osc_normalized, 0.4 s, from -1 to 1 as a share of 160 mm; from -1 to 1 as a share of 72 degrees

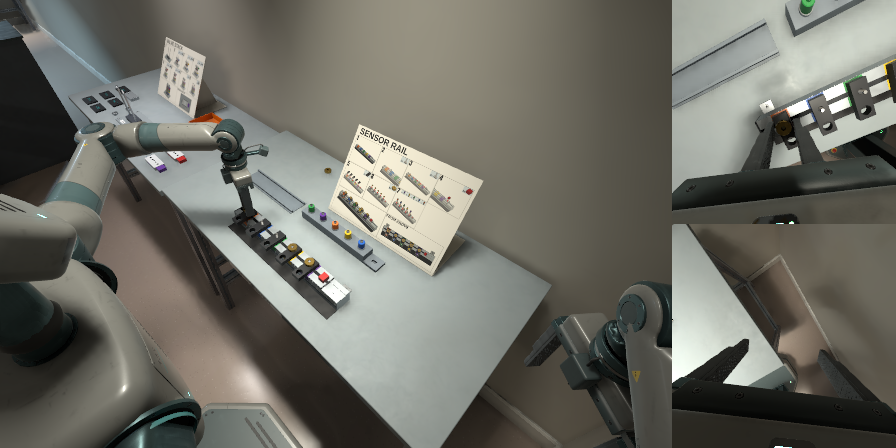R 525 -498 245, 0 0 -100, -65 -76 0, 128. L 526 385 78, 0 0 -100, -29 -96 0, 35. Base. Camera 174 -387 814, 48 51 -71, 71 -70 -1

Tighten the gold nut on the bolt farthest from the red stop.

[0.000, 0.000, 0.000, 0.000, 0.000, 0.000, -1.00, 0.005, 0.002, 0.002, 0.002, 0.000, 0.663, 0.45, 0.000, 0.000, 0.000]
